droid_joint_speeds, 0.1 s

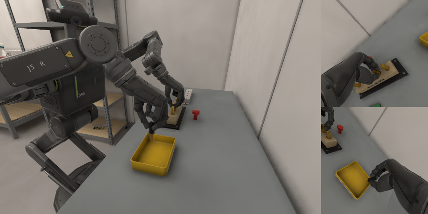R joints 113 54 -82 96 88 -72 19, 572 -232 144, 0 0 -100, 90 43 -1, 4, tips 15 36 124, 23 56 125, 6 55 125, -10 43 56, -22 42 51. L joints 131 24 -115 105 76 -69 90, 550 68 80, 2 0 -100, -99 -10 -2, 5, tips 15 -36 124, 24 -54 125, 6 -58 126, -10 -43 56, -22 -42 51. Torso joints 178. Base. Camera 726 -554 351, -33 85 -40, 93 36 0

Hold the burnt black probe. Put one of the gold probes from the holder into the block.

[0.00, 0.00, 0.00, 0.00, 0.00, 0.00, 0.00, 1.00, 0.000, 0.000, 0.000, 0.000, 0.000, 0.000, 0.000, 0.000, 0.000, 0.000, 0.000, 0.000, 0.000, 0.000, 0.000, 0.00, 0.00, 0.00, 0.00, 0.00, 0.00, 0.00, 0.92, 0.000, 0.018, 0.000, 0.004, -0.017, -0.002, 0.000, -0.021, 0.003, 0.000, 0.000, 0.000, 0.000, 0.000, 0.000, 0.000, 0.000, 0.000, 0.00]
